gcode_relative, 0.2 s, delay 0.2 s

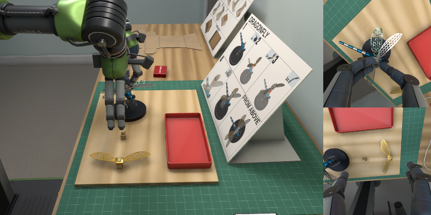R 491 -226 158, 0 0 -100, -1 -100 0, 126, tips 0 -75 146, 12 74 147, -12 74 147. L 498 -38 123, -1 -2 -100, 72 -69 1, 12, tips 0 14 143, 12 -13 145, -12 -15 145. Base. Camera 569 -835 544, 3 84 -54, 100 -4 0

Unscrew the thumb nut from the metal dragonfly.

T2 G91 G1 X0.0 Y0.0 Z0.0 A0.0 B0.0 C0.0 S38.8
T2 M100 (thumb) 0.0 -0.1 1.0
T2 M100 (index) 0.0 1.0 0.6
